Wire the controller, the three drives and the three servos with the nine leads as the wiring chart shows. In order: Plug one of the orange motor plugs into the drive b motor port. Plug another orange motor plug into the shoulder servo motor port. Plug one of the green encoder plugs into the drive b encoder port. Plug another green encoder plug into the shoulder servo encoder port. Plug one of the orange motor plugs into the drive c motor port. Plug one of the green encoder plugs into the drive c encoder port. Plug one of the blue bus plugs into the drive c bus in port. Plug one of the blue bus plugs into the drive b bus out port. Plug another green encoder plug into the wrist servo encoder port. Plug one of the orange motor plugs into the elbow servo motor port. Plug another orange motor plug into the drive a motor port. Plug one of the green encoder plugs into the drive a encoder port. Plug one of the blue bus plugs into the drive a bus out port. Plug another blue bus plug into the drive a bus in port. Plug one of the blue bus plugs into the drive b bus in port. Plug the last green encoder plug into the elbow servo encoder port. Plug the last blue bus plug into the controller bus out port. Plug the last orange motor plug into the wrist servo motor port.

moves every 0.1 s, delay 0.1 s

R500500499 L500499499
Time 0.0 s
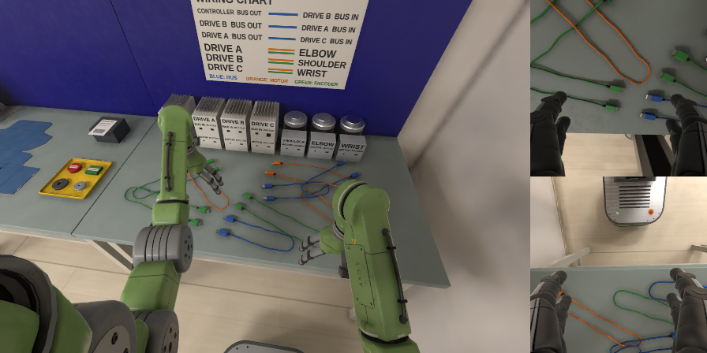C549 R545652309500600500401500513126t518426647i518574647m482574647r482426647e553617237 L446652371500600500599500486126t518574647i518426647m482426647r482574647e451615299 E508549

R500497499 L500497499
R500490499e500491501 L500490499e500491501
R501482498e500483500 L500482499e500483500
R501476498e500479500 L501475498e500477501
R500474499e500479500 L501474498e500476501
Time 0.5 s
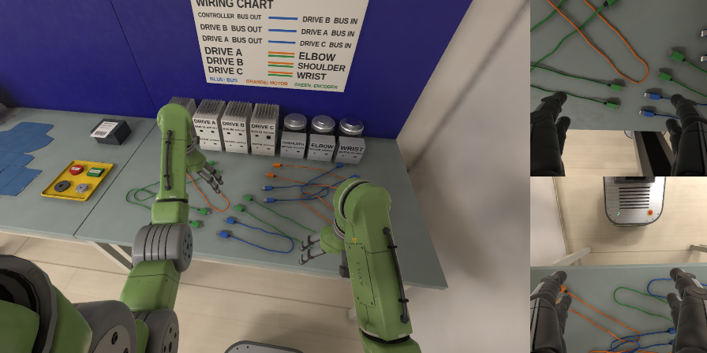C549 R545651309500600500401500513126t518426647i518574647m482574647r482426647e553616237 L446651371500600500599500486126t518574647i518426647m482426647r482574647e451614298 E508549

R500475499e500479501 L500474498e500476501
R500477499e500479501 L500477499e500477501
R500478499e500479501 L500479499e500478501
R500482499e500480501 L500482499e500481500
R500489499e500487501 L500489499e500489500
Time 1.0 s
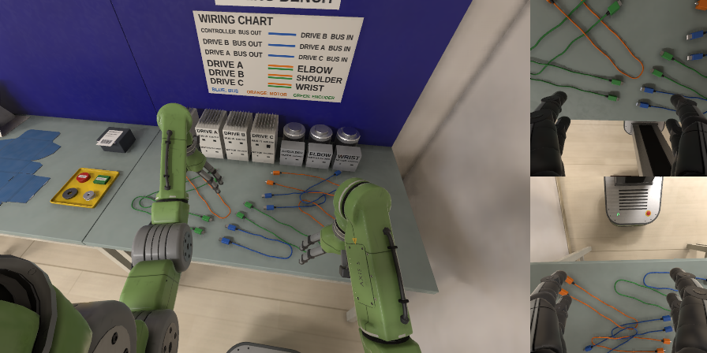C549 R545650309500600500401500513126t518426647i518574647m482574647r482426647e553617237 L446651371500600500599500486126t518574647i518426647m482426647r482574647e451615299 E508549

hold
hold
hold
hold
hold
R509502503 L498501492500509500500
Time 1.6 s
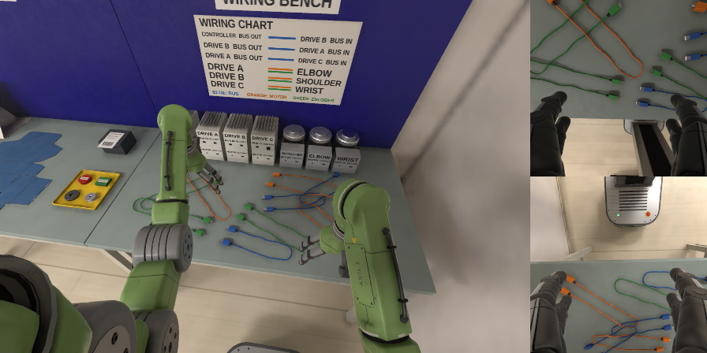C549 R545651309500600500401500513126t518426647i518574647m482574647r482426647e553616237 L446651371500600500599500486126t518574647i518426647m482426647r482574647e451615298 E508549

R519506508 L496505484500519500500e499503486
R530510518 L494507480500529500500e499503481
R539512527501500500500 L493508478500537500500e499503480
R546513526 L494509479499541500500e499504481
R551513519502500499500 L494508481499542500500e500501481
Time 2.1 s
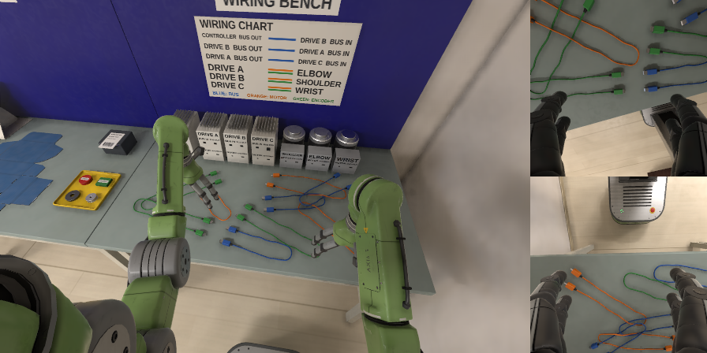C549 R557656317499600500401499513126t518426647i518574647m482574647r482426647e554619245 L443655363500600500585500448126t518574647i518426647m482426647r482574647e451618291 E508549

R554514511 L494507481500543500500e500500481
R554514501 L495506481500543501500e500500483
R546513483 L495506481499542501500e501500484
R536513467502500499500 L494506482499542501500e500501486
R529514459 L494506482500543500500e500505486
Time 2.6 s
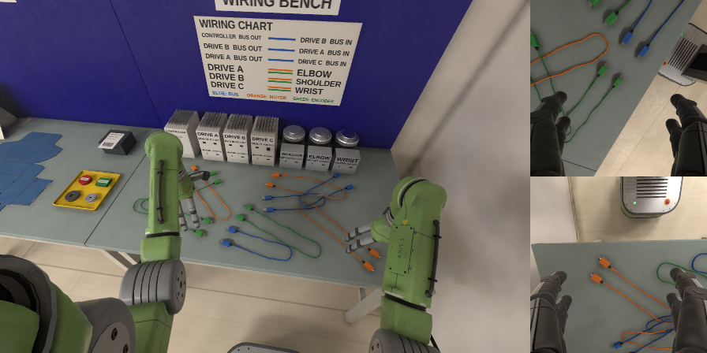C549 R584664320499600501401499513126t518426647i518574647m482574647r482426647e558623250 L440660353499600500522500402126t518574647i518426647m482426647r482574647e450619279 E508549

R526513461 L494506482500543500500e500506486
R521510476500501499500 L495506483500542500500e500506485
R516507491e500502499 L495507484500542500500e501507486
R509503499 L494508484499543501500e501508486
R503500500 L494508483499543501500
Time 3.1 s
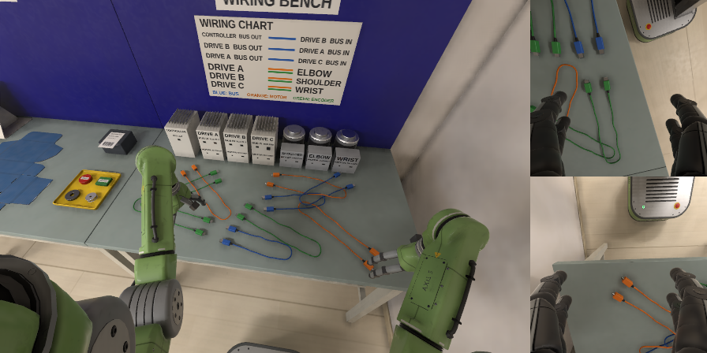C549 R597669306500600503401499514126t518426647i518574647m482574647r482426647e557626242 L437662345499600502444501417126t518574647i518426647m482426647r482574647e451621272 E508549

L494508481500542500500
L493507479500542500500e502506481
L493508477500541500500
L493508477500538500500
L494508481500529501500
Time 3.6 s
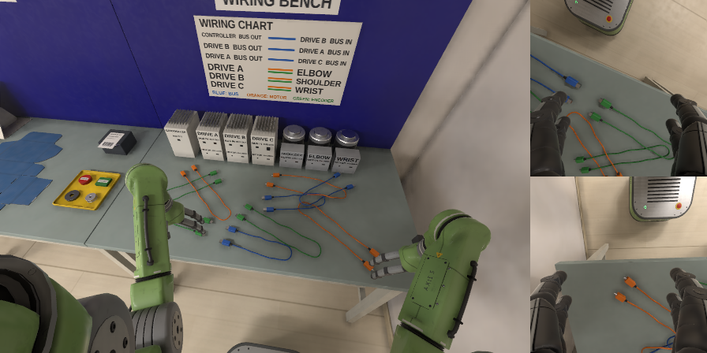C549 R598670306500600502401500514126t518426647i518574647m482574647r482426647e557626241 L434667334500600502402500482126t518574647i518426647m482426647r482574647e452627262 E508549

L495506487500519501500
L498503493500509500500
hold
hold
hold
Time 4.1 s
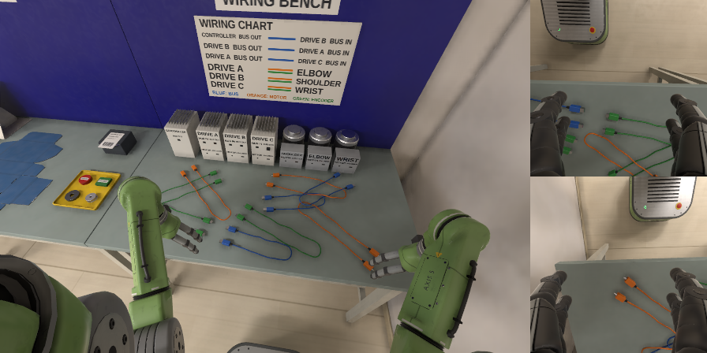C549 R598670306500600502401500514126t518426647i518574647m482574647r482426647e557626242 L432670329500600502401500513126t518574647i518426647m482426647r482574647e453630257 E508549

hold
hold
R500499498 L499499498500501500500
hold
L500499498500500500500
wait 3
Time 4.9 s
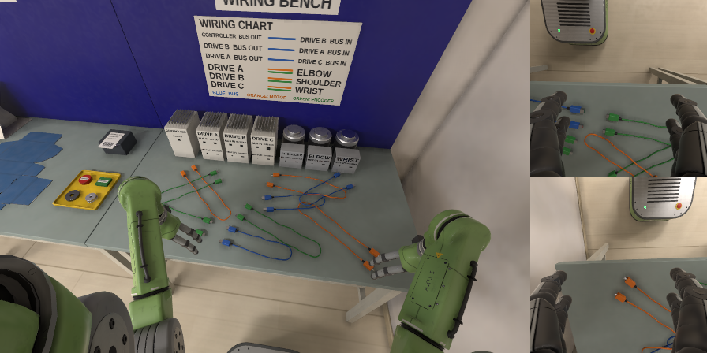C549 R598670306500600502401500514126t518426647i518574647m482574647r482426647e557626242 L432670328500600502401500514126t518574647i518426647m482426647r482574647e453630257 E508549

B505503500
B514508500
B524515500
B533520500
B541525500
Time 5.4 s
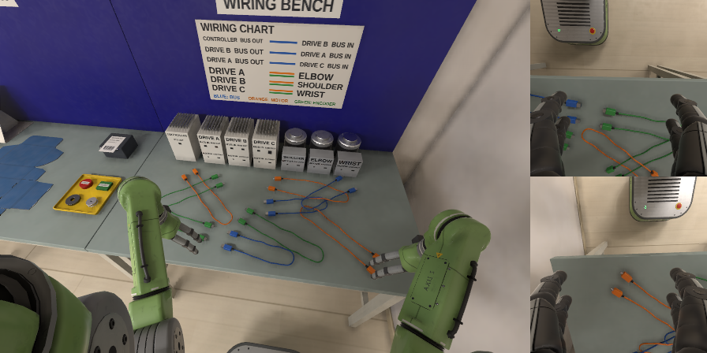C549 R597670307500600503401499514126t518426647i518574647m482574647r482426647e556626242 L431669330500600503401499514126t518574647i518426647m482426647r482574647e452630257 E508549

B547529500
B552531500
B554533500
B555534500
B554533500
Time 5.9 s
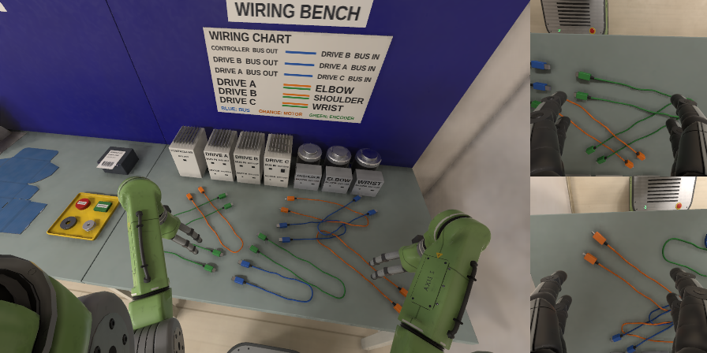C549 R598670305500600502401500514126t518426647i518574647m482574647r482426647e558626238 L432670328500600502401500514126t518574647i518426647m482426647r482574647e454630253 E508549

R499499498 B552531500
B547528500
B541525500
B532520500
B524514500
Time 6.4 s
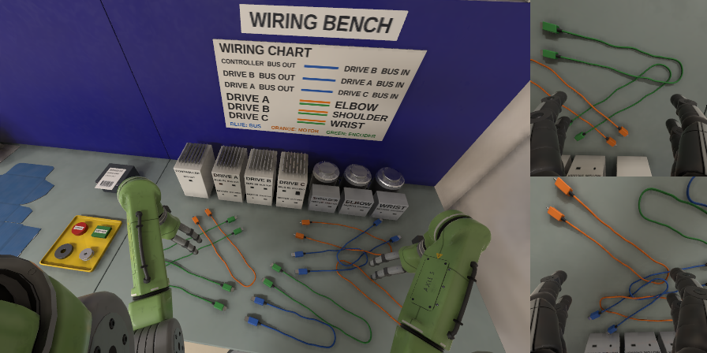C550 R598670304500600502401500514126t518426647i518574647m482574647r482426647e558626237 L432670327500600502401500514126t518574647i518426647m482426647r482574647e454630252 E508549

B514508500
hold
hold
hold
hold
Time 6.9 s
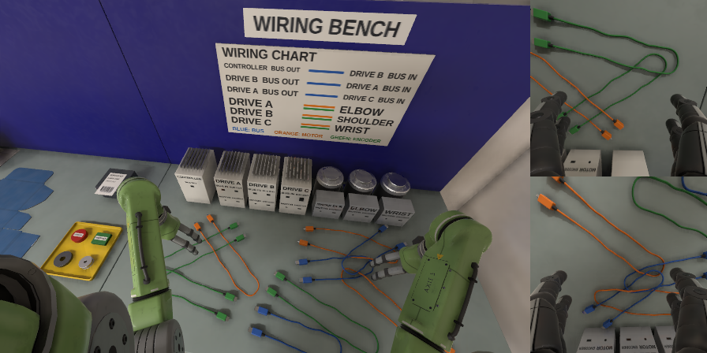C549 R598670305500600503401500514126t518426647i518574647m482574647r482426647e556626241 L432669328500600502401500514126t518574647i518426647m482426647r482574647e453630256 E508549

hold
hold
hold
hold
hold
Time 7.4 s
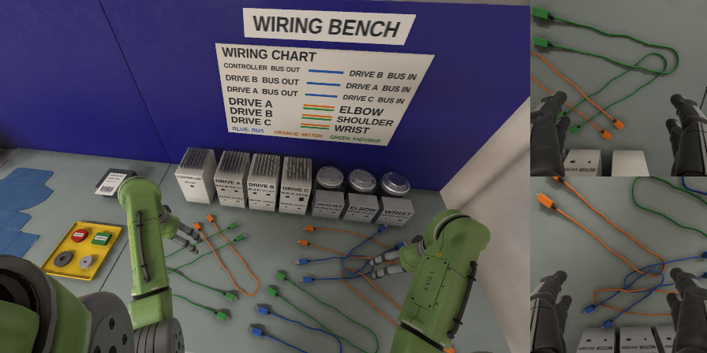C549 R598670305500600502401500514126t518426647i518574647m482574647r482426647e557626241 L432670328500600502401500514126t518574647i518426647m482426647r482574647e453630256 E508549

hold
E493511
L500500500 E481532
E470550
E469552
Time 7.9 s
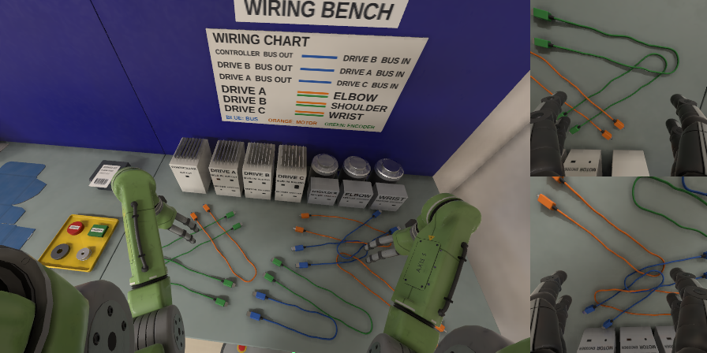C553 R594668310500600502400500510126t518426647i518574647m482574647r482426647e556624245 L427668326500600502400500509126t518574647i518426647m482426647r482574647e451628255 E505553

hold
hold
hold
hold
hold
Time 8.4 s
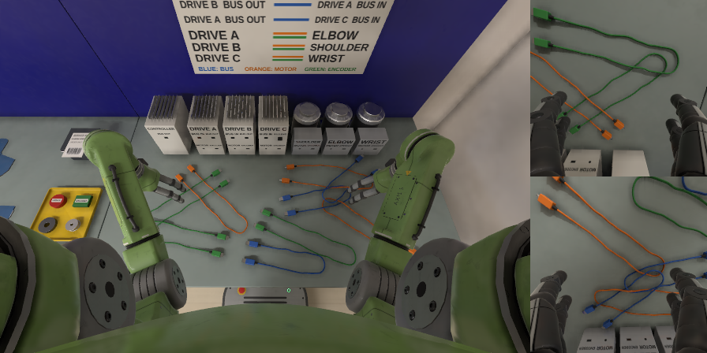C562 R587666321500600502400500501126t518426647i518574647m482574647r482426647e555622252 L419665321500600502400500500126t518574647i518426647m482426647r482574647e449626253 E500562

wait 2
R506504509500505500500t500504500i500496500m500496500r500504500
R513508519500511500500t500509500i500491500m500491500r500509500
R518511527500517500500t500512500i500488500m500488500r500512500
R519512530501522500500t500510500i500489500m500489500r500511500
R519512529501524499500t500508500i500489500m500489500r500511500
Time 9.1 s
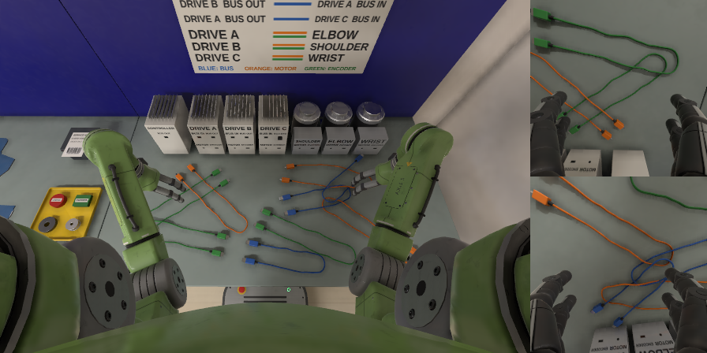C562 R592669328500600502401500516115t518435647i518565647m482565647r482435647e559623260 L419665321500600502400500500126t518574647i518426647m482426647r482574647e450626253 E500562

R518511527501525499500t500506500i500489500m500489500r500511500
R518510527501526500500t500505500i500489500m500489500r500511500
R518510526501526500500t500506500i500489500m500489500r500511500
R517511527501526499500t500507500i500489500m500489500r500511500
R518511528501526499500t500508500i500489500m500489500r500511500
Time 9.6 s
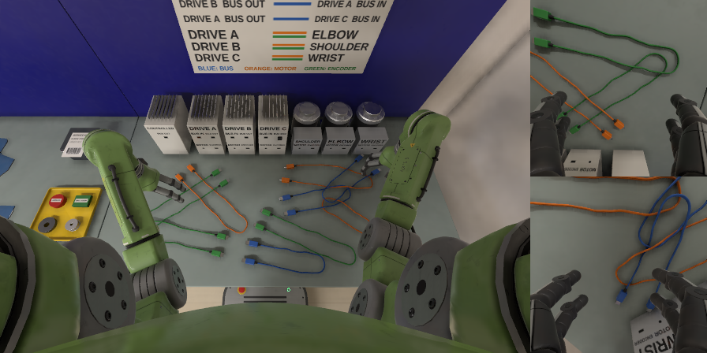C562 R601676344500600501419500559088t518445647i518549647m482549647r482451647e567625275 L419665321500600502400500500126t518574647i518426647m482426647r482574647e449626252 E500562

R519511530501524499500t500508500i500489500m500489500r500511500
R520511530501522499500t500509500i500488500m500488500r500512500
R516507524502516499500t500509500i500488500m500488500r500512500
R510503515502509499500t500508500i500488500m500488500r500512500
R504501506t500511500i500493500m500493500r500507500
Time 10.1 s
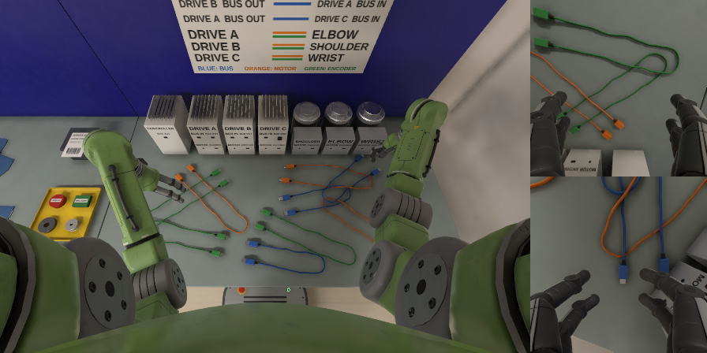C562 R610682358502600500448501585062t518457647i518535647m482535647r482465647e575622290 L419665321500600502400500500126t518574647i518426647m482426647r482574647e449626252 E500562

R501499501501501500500t500512500i500494500m500494500r500506500
Rt500512500i500495500m500495500r500504500
Rt500504499i500493498m500493498r500507498
Rt500513495i500478492m500478492r500522492
Rt500504500i500499500m500499500r500501500
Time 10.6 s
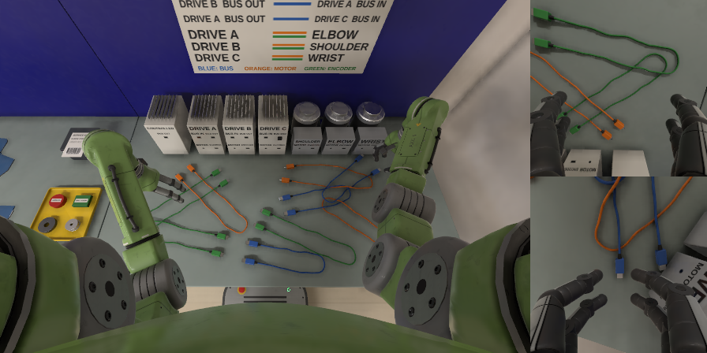C562 R612682361502600501453500588033t518473647i518522647m482522647r482477647e576621292 L419665321500600502400500500126t518574647i518426647m482426647r482574647e449626252 E500562

R499500500t500511497i500489496m500489496r500511496
Rt500498503i500511504m500511504r500489504
Rt500498501i500508502m500508502
hold
hold
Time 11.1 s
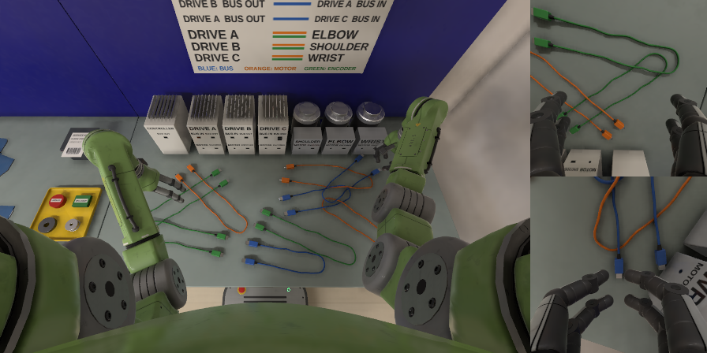C562 R612683362502600501453500588022t518480646i518518646m482518646r482482646e576621292 L419665321500600502400500500126t518574647i518426647m482426647r482574647e449626252 E500562

hold
R503509501
R507519503500500501500
R508526504499500501500
R507528503499500501500
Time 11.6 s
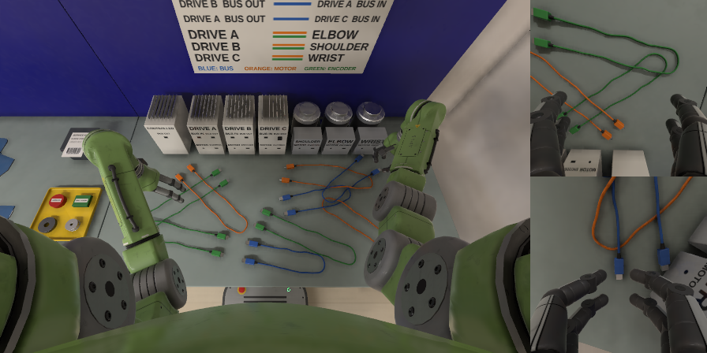C562 R614687363501600501452500588028t518478646i518522646m482522646r482478647e577621294 L419665321500600502400500500126t518574647i518426647m482426647r482574647e450626252 E500562

R504525501
R501520500501500500500
R500513499
R500507498
R499503498
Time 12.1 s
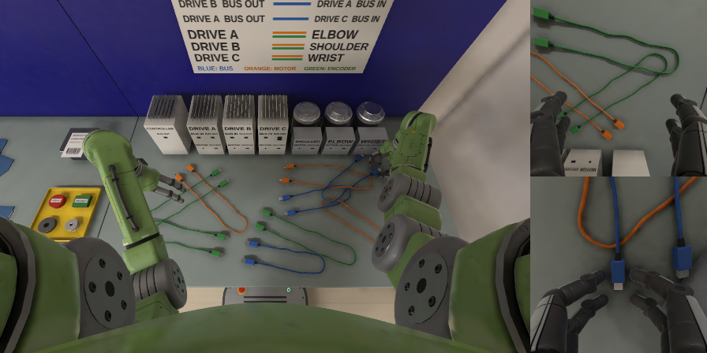C562 R615699364500600500453500588028t518478646i518522646m482522646r482478647e580619297 L419665320500600502400500500126t518574647i518426647m482426647r482574647e449626252 E500562

R499500499
hold
hold
Rt500504500i500496500m500496500r500506500
hold
Rt500504500i500495500m500495500
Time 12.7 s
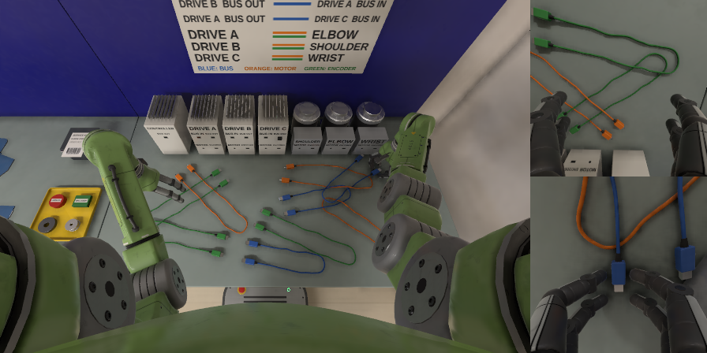C562 R616700364500600500453500588027t518479646i518522646m482522646r482478647e580620297 L419665321500600502400500500126t518574647i518426647m482426647r482574647e449626252 E500562

Rt500504500i500495500m500495500r500506500
Rt500504500i500496500m500495500r500505500
Rt500504500i500495500m500495500r500505500
Rt500504500i500495500m500495500r500506500
Rt500499500i500501500m500495500r500505500
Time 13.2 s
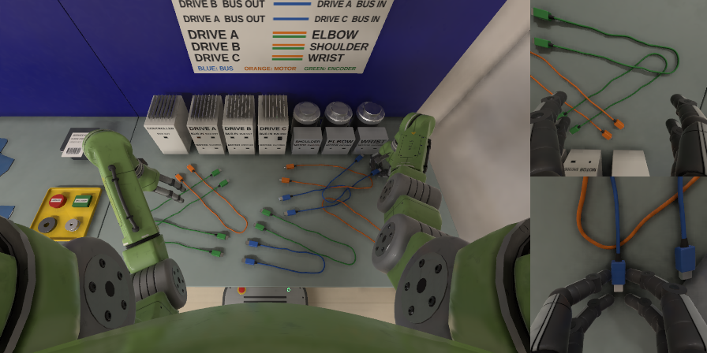C562 R616700364500600500453500588015t518485647i518516647m482514646r482487647e580620297 L419665321500600502400500500126t518574647i518426647m482426647r482574647e449626252 E500562

Ri500501500m500495500r500506500
Rm500495500r500506500
Rm500495500
Rm500495500
Rt500513495i500481492m500483491r500517491
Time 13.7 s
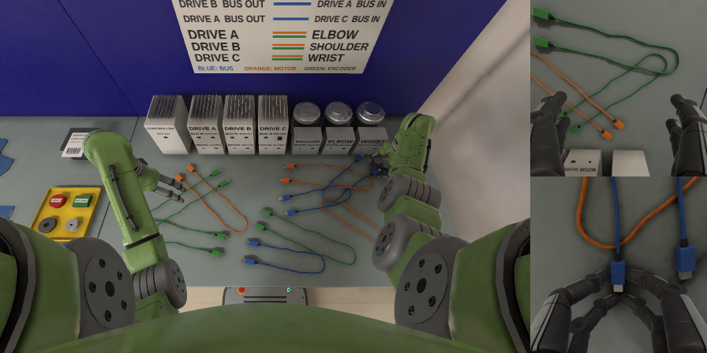C562 R616700364500600500453500588016t518484647i518516647m482508647r482494647e580620297 L419665321500600502400500500126t518574647i518426647m482426647r482574647e449626252 E500562

Rt500525488i500465481m500468479r500533478
Rt500532481i500456469m500459466r500543464
Ri500458470r500542465
Rm500460468r500541466
Ri500458471
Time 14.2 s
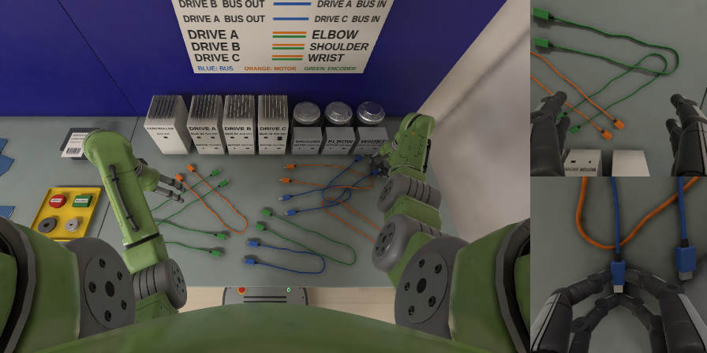C562 R616700363500600500452500588010t518487646i518513646m482505645r482496646e580620297 L419665321500600502400500500126t518574647i518426647m482426647r482574647e449626252 E500562

hold
hold
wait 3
R500496492500503500500
R501494484500507500500
R502493477500511500500
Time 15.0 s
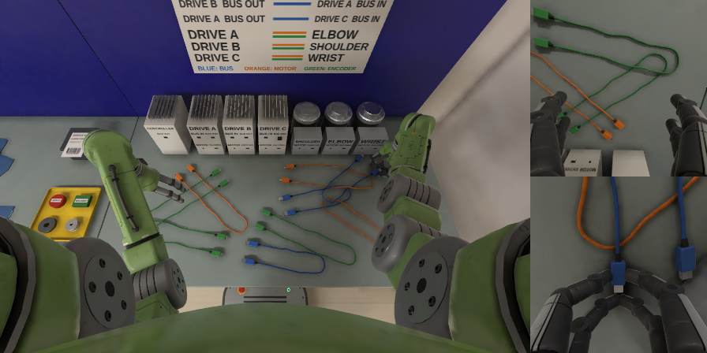C562 R616700362500600500454500589010t518487645i518513646m482505645r482496646e579621296 L419665321500600502400500500126t518574647i518426647m482426647r482574647e449626252 E500562

R502492473500515500500
R502494471500519500500
R502497471500520500500
R502499472499521500500
R502499473499522500500
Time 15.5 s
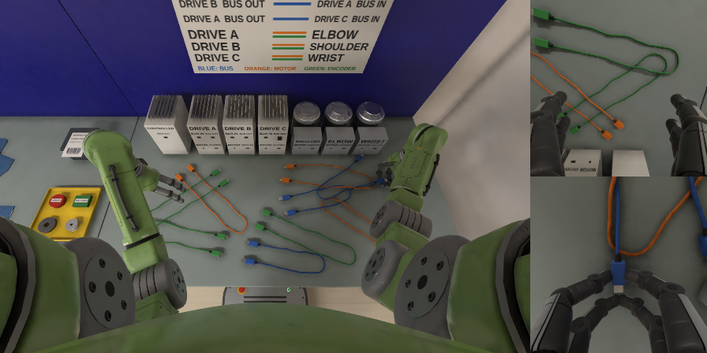C562 R617697349500600501482499598010t518487645i518513646m482505645r482496646e576629283 L419665321500600502400500500126t518574647i518426647m482426647r482574647e449626252 E500562

R502499473500522500500
R502500472500522500500
R501501472499521500500
R502500472499521500500
R502502472500520500500
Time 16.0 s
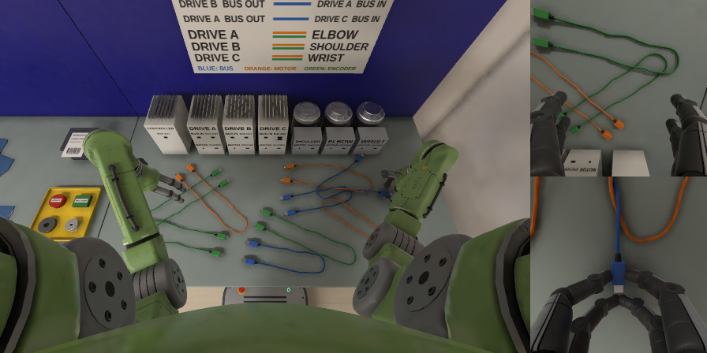C562 R618697334500600500523499597010t518487645i518513646m482505645r482496646e572634272 L419665321500600502400500500126t518574647i518426647m482426647r482574647e449626252 E500562

R502504472500518500500
R502505474499515500500
R502505478499512500500
R501505484500508500500
R500503490500504500500
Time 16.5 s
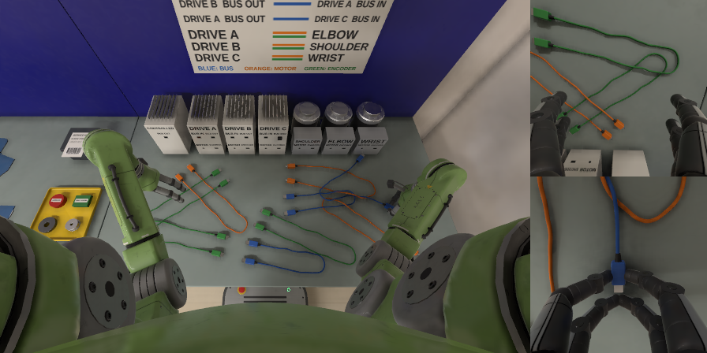C562 R620699320500600500552500585010t518487645i518513646m482505645r482496646e568638263 L419665321500600502400500500126t518574647i518426647m482426647r482574647e449626253 E500562

R500501495
hold
hold
hold
hold
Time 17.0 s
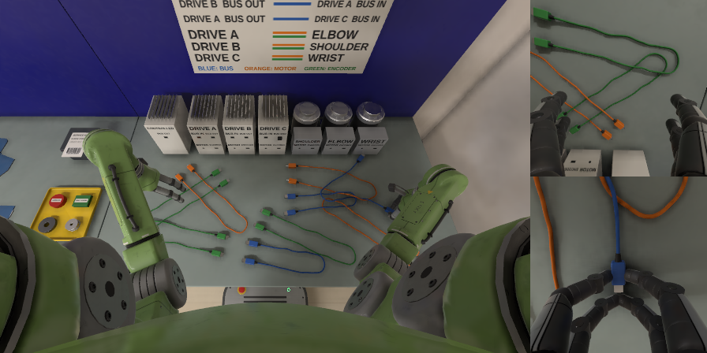C562 R620700318500600500555500583010t518487645i518513646m482505645r482496646e567638262 L419665321500600502400500500126t518574647i518426647m482426647r482574647e449626253 E500562

hold
hold
hold
hold
hold
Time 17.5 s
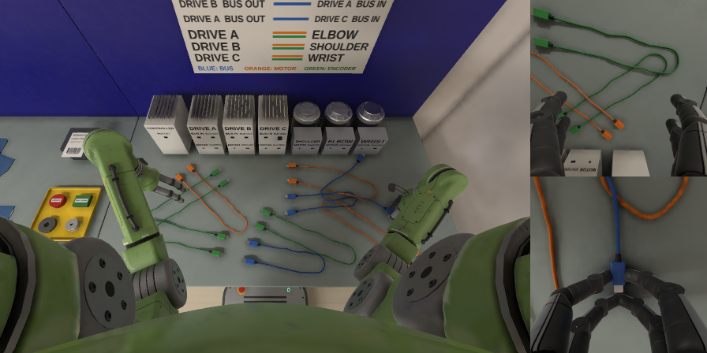C562 R620700318500600500555500583010t518487645i518513646m482505645r482496646e567638262 L419665321500600502400500500126t518574647i518426647m482426647r482574647e449626253 E500562

hold
hold
hold
hold
hold
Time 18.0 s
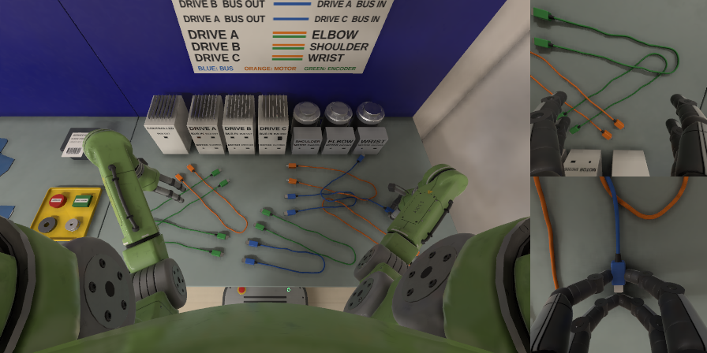C562 R620700318500600500555500583010t518487645i518513646m482505645r482496646e567638262 L419665321500600502400500500126t518574647i518426647m482426647r482574647e449626253 E500562

hold
hold
hold
hold
hold
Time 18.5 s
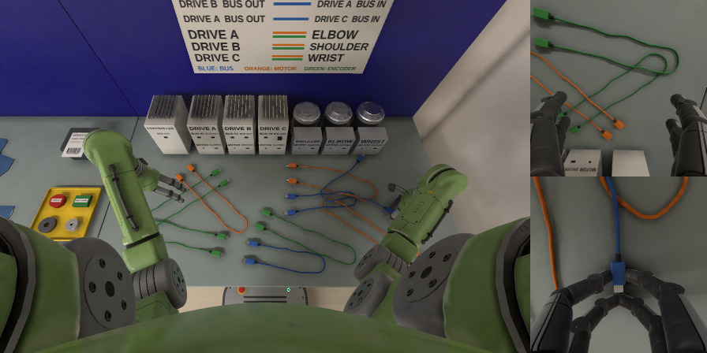C562 R620700318500600500555500583010t518487645i518513646m482505645r482496646e567638262 L419665321500600502400500500126t518574647i518426647m482426647r482574647e449626253 E500562

hold
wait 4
Rt500522489i500467481m500470480r500532479 Lt500497500i500504500m500504500r500496500
Rt500507497i500489496m500490495r500510495 Lt500491500i500509500m500509500r500491500
Rt500499500i500501500m500501500r500499500 Lt500488500i500512500m500512500r500488500
Rt500499500i500501500m500501500r500499500 Lt500489500i500511500m500511500r500489500
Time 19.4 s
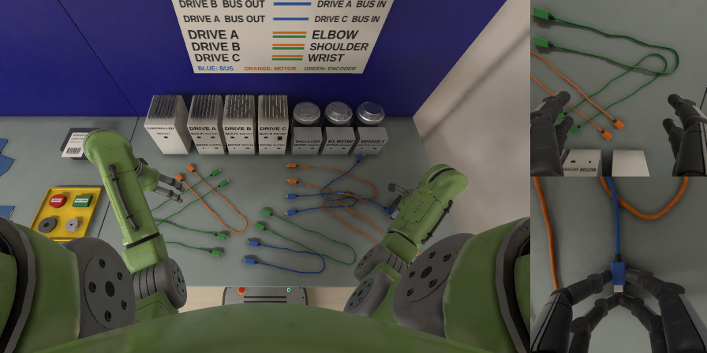C562 R620700318500600500555500583012t518486646i518514646m482506646r482495646e567638262 L419665321500600502400500500120t518568647i518432647m482432647r482568647e449626253 E500562

Rt500499500i500501500m500501500r500499500 Lt500492500i500511500m500511500r500489500
Rt500498500i500501500m500501500r500499500 Lt500494500i500511500m500511500r500489500
Rt500493500i500506500m500508500r500493500 Lt500495500i500511500m500511500r500489500
Rt500489500i500509500m500513500r500485500 Lt500495500i500511500m500511500r500489500
Rt500492500i500507500m500513500 Lt500493500i500511500m500511500r500489500
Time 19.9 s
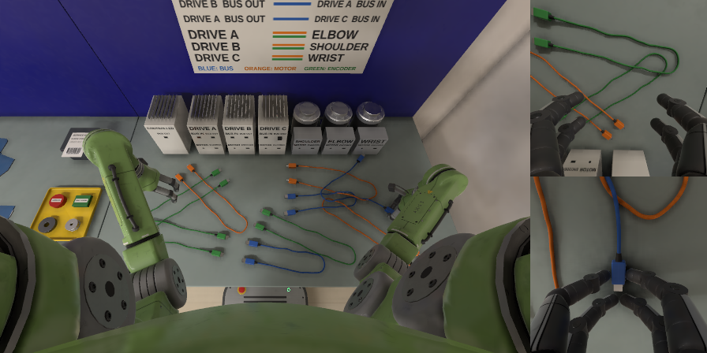C562 R620700318500600500555500583021t518481646i518518646m482511646r482490647e567638262 L419665321500600502400500500091t518556647i518449647m482449647r482551647e449626253 E500562

Rt500498501i500502500 Lt500492500i500511500m500511500r500489500
Rt500503501 Lt500491500i500512500m500512500r500488500
Ri500499500 Lt500491500i500512500m500512500r500488500
Lt500491500i500512500m500512500r500488500
Lt500492500i500512500m500512500r500488500
